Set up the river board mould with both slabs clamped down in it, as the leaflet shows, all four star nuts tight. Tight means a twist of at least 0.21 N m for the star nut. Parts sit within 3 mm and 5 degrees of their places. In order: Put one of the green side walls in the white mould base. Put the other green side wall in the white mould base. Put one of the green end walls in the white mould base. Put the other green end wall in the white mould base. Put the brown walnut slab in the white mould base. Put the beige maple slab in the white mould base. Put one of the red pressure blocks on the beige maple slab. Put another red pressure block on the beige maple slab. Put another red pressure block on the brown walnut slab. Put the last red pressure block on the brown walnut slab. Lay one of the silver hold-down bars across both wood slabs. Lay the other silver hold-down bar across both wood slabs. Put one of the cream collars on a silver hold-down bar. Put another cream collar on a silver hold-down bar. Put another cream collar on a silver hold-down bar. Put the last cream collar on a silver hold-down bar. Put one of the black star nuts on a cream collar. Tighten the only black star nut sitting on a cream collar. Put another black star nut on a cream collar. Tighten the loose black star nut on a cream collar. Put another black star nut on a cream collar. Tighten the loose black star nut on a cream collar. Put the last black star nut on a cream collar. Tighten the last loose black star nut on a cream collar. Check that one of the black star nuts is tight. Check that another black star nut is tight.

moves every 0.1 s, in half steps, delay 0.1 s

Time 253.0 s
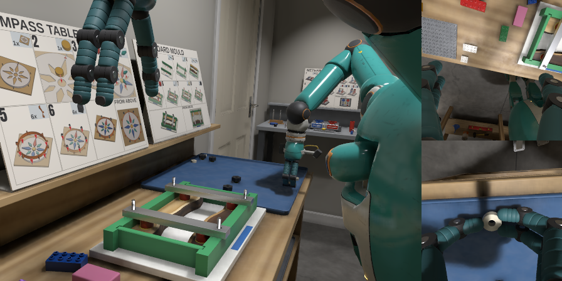C511 R569584516500600500463500407016t500482629i512515631m488514631e621479541 L477505352500600500521500598126t500575645i512426647m488426647e526481307

hold
hold
hold
R499492498
R498482496
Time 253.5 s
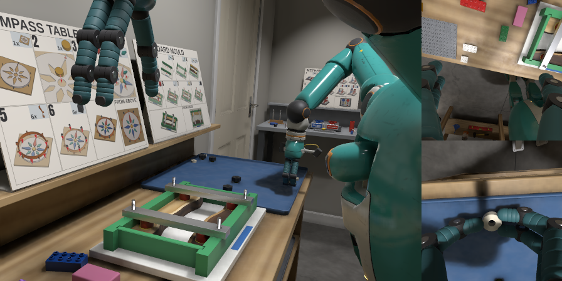C511 R569584516500600500463499407016t500482629i512515631m488514631e621477541 L477505352500600500521500598126t500575645i512426647m488426647e526481307

R495466496
R492450497
R493434495
R488422490500498500500
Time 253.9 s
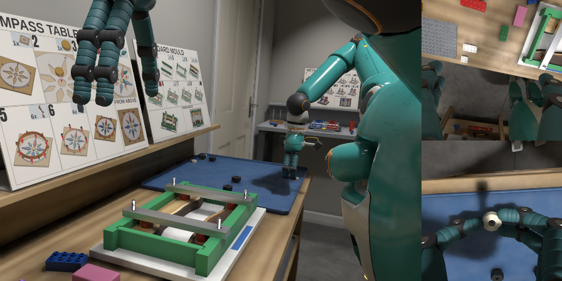C511 R568576515499600500463499407016t500482629i512515631m488514631e623472537 L477505352500600500521500598126t500575645i512426647m488426647e526481307

R475424477
R463436467
R465464471
R473488478
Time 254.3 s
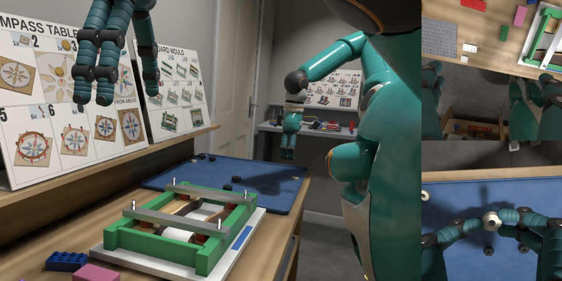C511 R563560510499600500464500407016t500482629i512515631m488514631e626468534 L477505351500600500521500598126t500575645i512426647m488426647e526481307

R479498481e472556541
R479498481e470576547
R480496483e467612553
R478500480
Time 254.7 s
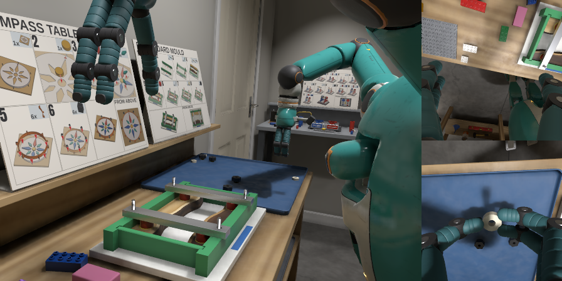C511 R558558506499600500464500407016t500482629i512515631m488514631e620480543 L477505352499600500521500598126t500575645i512426647m488426647e527480307

R466496473
R459500463e400630515
R452498455502500499500
R444498448e391544484
